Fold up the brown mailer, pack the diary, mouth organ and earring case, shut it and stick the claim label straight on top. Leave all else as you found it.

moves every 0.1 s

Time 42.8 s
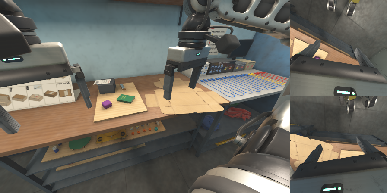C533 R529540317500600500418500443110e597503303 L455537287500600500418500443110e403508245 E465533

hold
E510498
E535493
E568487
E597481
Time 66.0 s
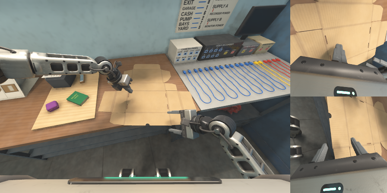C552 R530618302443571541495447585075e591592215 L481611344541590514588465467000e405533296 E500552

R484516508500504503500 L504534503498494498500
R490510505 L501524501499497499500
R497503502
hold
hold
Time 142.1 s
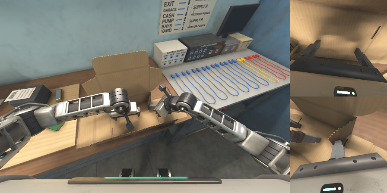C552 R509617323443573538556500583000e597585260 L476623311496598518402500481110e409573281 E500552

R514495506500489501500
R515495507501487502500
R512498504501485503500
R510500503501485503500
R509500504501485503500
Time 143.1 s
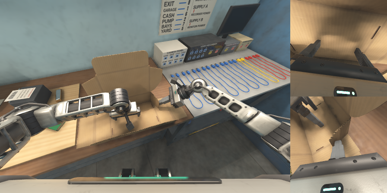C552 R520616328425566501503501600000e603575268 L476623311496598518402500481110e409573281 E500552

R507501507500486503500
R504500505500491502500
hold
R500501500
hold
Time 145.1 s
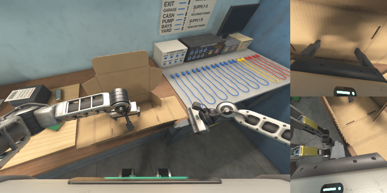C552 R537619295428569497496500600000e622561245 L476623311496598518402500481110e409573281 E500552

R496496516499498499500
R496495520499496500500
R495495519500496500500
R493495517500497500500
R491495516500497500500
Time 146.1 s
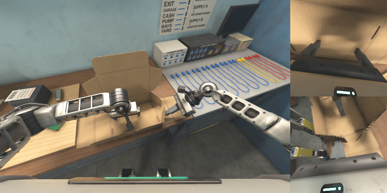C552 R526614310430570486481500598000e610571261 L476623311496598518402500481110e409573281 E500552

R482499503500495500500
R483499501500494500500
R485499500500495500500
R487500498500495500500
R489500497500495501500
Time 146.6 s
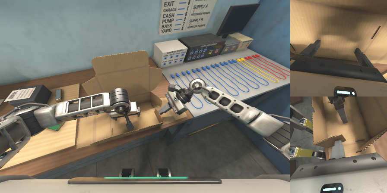C552 R518614310431570480472501596000e604574268 L476623311496598518402500481110e409573281 E500552

R490500497500496501500
R492501496500497500500
R495501497500497500500
R503500501500501500500
R512500506500506500500
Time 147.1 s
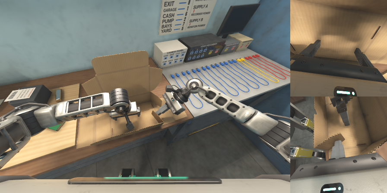C552 R516613310432570478469500595000e602575270 L476623311496598518402500481110e409573281 E500552

R518500506500508500500
R520501503499508500500
R521502501500507500500
R522503498500507500500
R520502495500506500500
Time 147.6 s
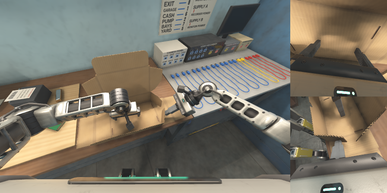C552 R527614310429570488483500599000e610571262 L476623311496598518402500481110e409573281 E500552

R516502493500504500500
R509502496
hold
hold
R513489502499501500500 L500488496499498500488
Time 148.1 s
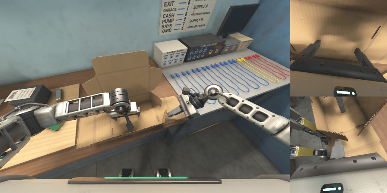C552 R531614308429569489486501599000e614569258 L476622310496598518402500481110e409573281 E500552

R524479503497502500514 L499472494499495499479
R524481502494504500507 L499472495501490498500e497490506
R518490499491507499497 L499484494501485498492e498491506
R514496499490509499500 L500490494501482498500e500491506
R512499497489509499503 L500491493501482498492e500492506
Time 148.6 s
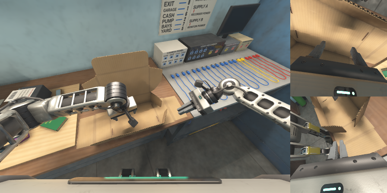C552 R542607309428569488498515599012e619562255 L476612307495598518410504457073e408568284 E500552

R511500497488509498500 L500491493502483498500e500492506
R510500497488510499504 L500492494502483498492e500491507
R510500498488510499500 L500492494501482498500e501491507
R510501497488510499504 L500492494501482498491e501491507
R510501497489509498500 L501492494501483498500e502491507
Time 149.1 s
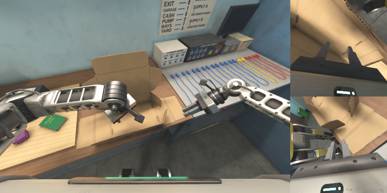C552 R548607307428568486517537591020e621559252 L476607303493598519430509429056e409563288 E500552

R510501497489509498504 L501492493501483498494e502491507
R510500497489510499500 L501493492501482498500e502491507
R510500497488510499503 L501494491501482498497e503492506
R510500497488509499500 L501495490502482498500e504493506
R510501497488509499504 L502496489502482498500e504493507
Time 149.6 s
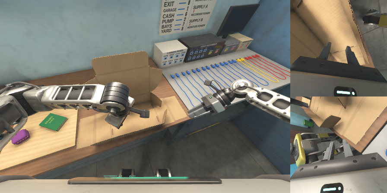C552 R553607305427566484533555576031e623556250 L476604298490598519458513410047e410559291 E500552

R510502497489510499500 L502496488501483498500e505493507
R510503497489510498503 L503496487501483498495e506493507
R510504498488510498500 L503496487501482498500e507493507
R510505498488509499503 L502497487501482498500e507493507
R510507498489509499500 L503497487502483498500e507494507
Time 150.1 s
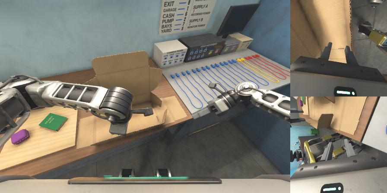C552 R559609304425564484547569554037e624554249 L478601291488598518491517402042e414555295 E500552

R510507497489510499503 L503498487502483498500e509494507
R510507497489510499500 L504500487501482497500e510494507
R510507498488509499503 L505503487501482497503e511496506
R510507498488509498500 L504511488501484498500e510499504
R509507498489510498503 L503521491501486499495e507500502
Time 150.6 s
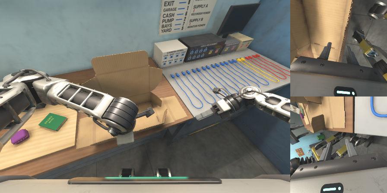C552 R564612303424563483557577531043e625553247 L480603284487598517521519404045e419552299 E500552

R510508497489510499500 L499532498500491499500e501497501
R510508497489509499500 L496537504e495500498
R505505498493505499500 L496524505500500500505
hold
R500500500
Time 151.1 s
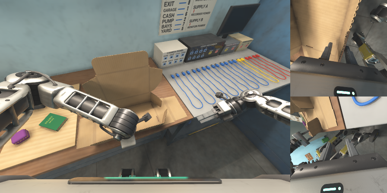C552 R568616302423562484561579512046e625553247 L479616285486598516528519406040e419553298 E500552

hold
L500500500
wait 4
L500500499
hold
hold
hold
L501500500500500500460
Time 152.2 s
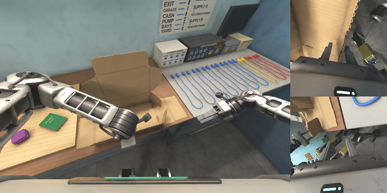C552 R568616302423562484561579512046e625553247 L479616285486598516528519406040e419553298 E500552

hold
L500500500
hold
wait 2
L501500498
L502500496500501500500
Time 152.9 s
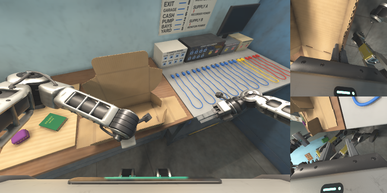C552 R568616302423562484561579512046e625553247 L479616284486598516528520406003e419553298 E500552

L504500495500503500500
L505500495500503499500
L505500495500503499500
L505501495500503500500
L504501495500503500500
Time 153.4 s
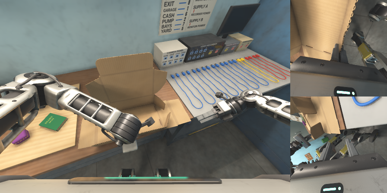C552 R568616302423562484561579512046e625553247 L481616282486598517523520405003e423554299 E500552

L504501495499503499500
L503501496
hold
L501501500500501500500
hold
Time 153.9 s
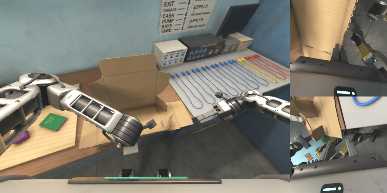C552 R568616302423562484561579512046e625553247 L483616280487598517520520404003e424555299 E500552

hold
L500501500
R499501500 L500502500499500498540
R498503500 L500503501498500496540
R496505499 L500504502495501494540
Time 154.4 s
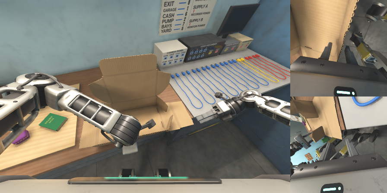C552 R567616302423562484561579512046e625553247 L483617280491598515520517403047e422555299 E500552

R495505499 L499505503493501491540
R495505499 L499506503492501488540
R496505499 L500506503492501487528
R496505499 L500506503492501488500
R496505499 L500506503492501488500
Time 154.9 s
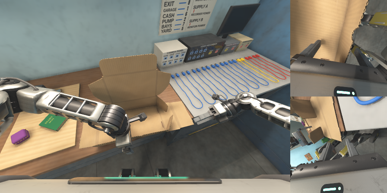C552 R564619301423562484561579512046e624555247 L483620282513599500520497402108e407554292 E500552

R496506499 L500505502494501491500
R496506499 L500506501497500496500
R495504499 L500507500499500499500
R491502498 L500507500
R488501498 L499507500
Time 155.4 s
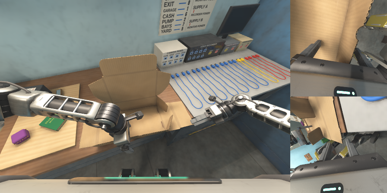C552 R561621300423562484561579512046e623557248 L483622283519598497519493402108e402554289 E500552

R487500498 L499507500
R486497497
R484492497
R480488496
R478488496
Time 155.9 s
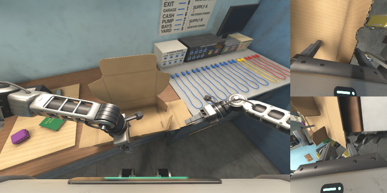C552 R552618298423562484561578512046e623557248 L482622283518598498519494402107e402554288 E500552

R480489496
R481489497
R484489498500500500506
R484488498
R485487498500500501508
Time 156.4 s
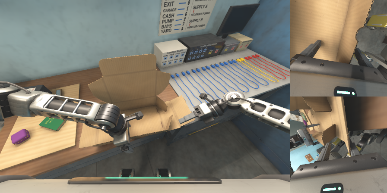C552 R543611297423562484561578512060e624556248 L482622283518598498519494402107e402554288 E500552

R488487499
R491487500500500501506
R490486500
R490485501500500500506
R489486502
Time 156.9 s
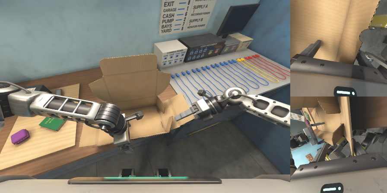C552 R538605296423562484561578512072e624555250 L482622283518598498519495402108e402554288 E500552

R489488505501501501503 L500506498
R488489508501502501500
R490492508
hold
hold
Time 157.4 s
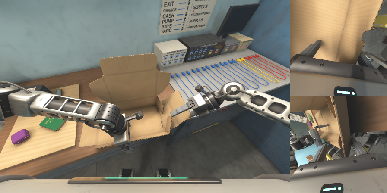C552 R534600299423562486561578512075e623556252 L483622283518598498519495402108e402554288 E500552

hold
hold
R495496504501501501500 L500506500497500499490
R490491508 L499507503497500499485
R488489510501502501500 L499507503
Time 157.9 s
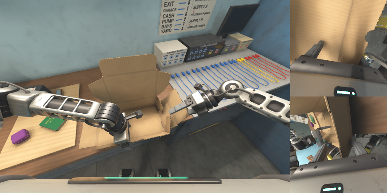C552 R531597301422562488561579512075e622557254 L482623284519598498519495402093e402554288 E500552

R488490509502502500500 L499507501496501500495
R487490509502502500500 L499507502
R486490509501502501497 L499507501497500500495
R485491508501501501500 L499507502
R484492507501501500497 L499507501497500500497
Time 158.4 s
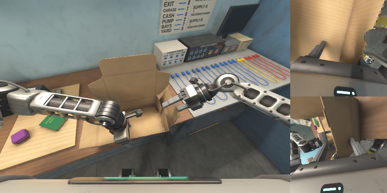C552 R524592305422562492561578512069e619559259 L482623286518598498519494402079e402553288 E500552

R484493506501501499500 L499507502
R484495506501501499497 L499507501497500500496
R485497505501501499500 L499507502
R486498503501501498497 L499507501497500500496
R487500502501501499500 L499507502
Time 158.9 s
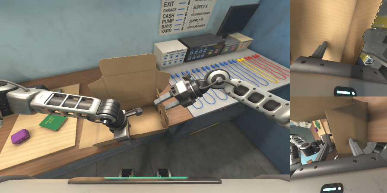C552 R515590307424564494563576513064e614562266 L482623287518598497519494402071e402553289 E500552

R489502501501501500496 L499507501498500499496
R492503500 L499507502
R493504500
R494505500 L499507501
R495506500 L499507501497500500500
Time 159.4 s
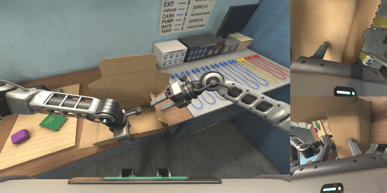C552 R512591307424564495564576513060e612564268 L482623288519598498519494402066e401553288 E500552

hold
R498504501500500500503
R499503501500500500503
R500503501499500500496
R500503501
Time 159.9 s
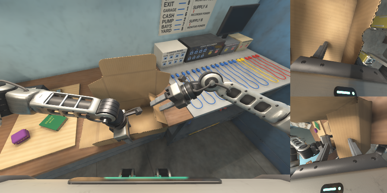C552 R512592307424565495564576512058e611564268 L482623288519598497519494402066e401553288 E500552

R499502501500500501500
hold
hold
R499504500500500500496
R499507500500499500478
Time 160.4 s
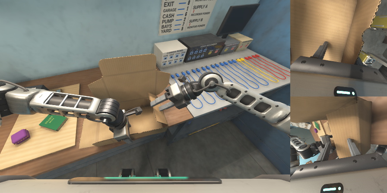C552 R512593307424565495564576513041e611564268 L482623288519598497519493402066e401553288 E500552

R502509500
R504509501499500501482
R507512501
R506510501500500499500
R504510501501500492500
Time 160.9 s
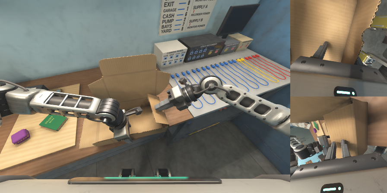C552 R514596307423564495563577513018e612565266 L482623288519598497519493402066e401553288 E500552

R502508500502500485505
R501506500503500482500
R504507501504500481518
R506507501503499482500
R508506501502500484515
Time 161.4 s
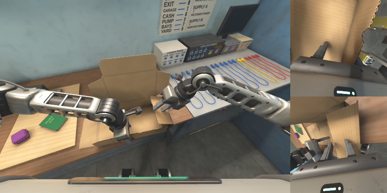C552 R515598308449586500584551518050e608563275 L482623288519598497519493402066e401553288 E500552

R508506501502500487500
R507507501502500491514
R507508501501500494500
R506508501500500495500
hold
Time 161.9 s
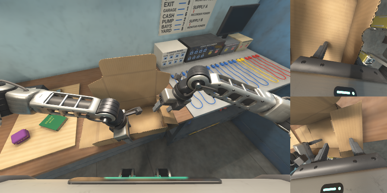C552 R519601308461592503591537519066e606562278 L482623288519598497519493402066e401553288 E500552

hold
hold
R502500501498500507494
R504498501496500515488
R505498501496500518500
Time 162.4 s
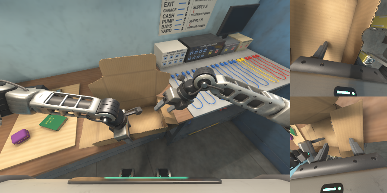C552 R520600308449586500585550517066e609561274 L482623288519598497519493402066e401553288 E500552

R505498501496500518476
R506500502496500518500
R507501502496500519477
R508504502496500519500
R509506503496500518485
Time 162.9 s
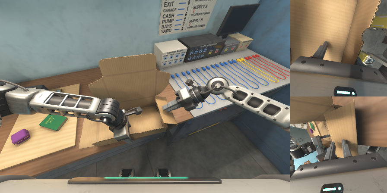C552 R523600309425566495565575513022e616562262 L482623288519598497519493402066e401553288 E500552

R510507503496501516500
R511505504497501513500
R511502504499500508500
R511498503
R511497503
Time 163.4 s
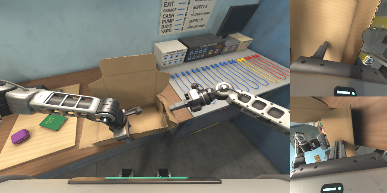C552 R530601310414550493549587510004e618564256 L482623288519598497519493402066e401553288 E500552

R510497503
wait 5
R500501502
hold
hold
hold
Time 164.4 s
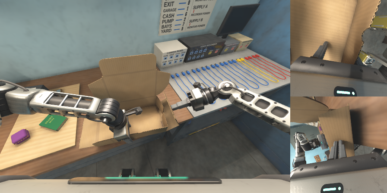C552 R532600311414550492549587510004e618562256 L482623288519598497519493402066e401553288 E500552

R502504502500500497518
R505508503501500494538
R507509502501501494500
R506509502501501496523
R505510501500500497500
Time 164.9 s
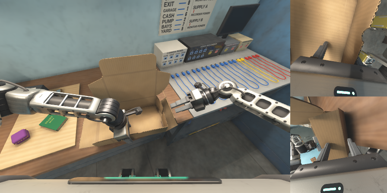C552 R535604311418556494556582511060e619561256 L482623288519598497519493402066e401553288 E500552

R502509501
R495507500499500503500
R488505498499500506500
R484503498499500508500
R484502497498500509503
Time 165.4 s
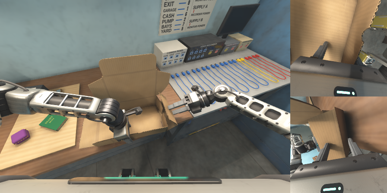C552 R531607311414550493550586510060e617565256 L482623288519598497519493402066e401553288 E500552

R485499498499500502500
R486497498501500494495
R486497498502500489500
R487498498503500486500
R487499498503499484500
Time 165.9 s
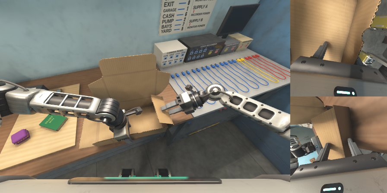C552 R523606309420560494559580512058e615565260 L482623288519598497519493402066e401553288 E500552

R487500498503500484500
R487502498503500485500
R489503499503500485505
R490504499503500485500
R492504499503500486492
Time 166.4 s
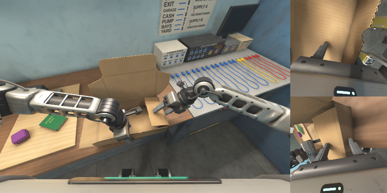C552 R517606308439579498578561516063e610564270 L482623288519598497519493402066e401553288 E500552

R495506500503500485500
R495506499503500485494
R497508499503500486500
R497509499502499488500
R497508499500499493500
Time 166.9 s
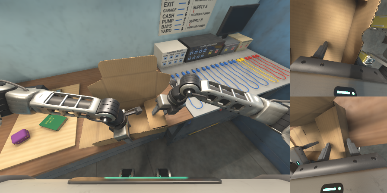C552 R516609308466594504593532519051e602565280 L482623288519598497519493402066e401553288 E500552

hold
hold
hold
R499507500501500494494
R500511500502500487486
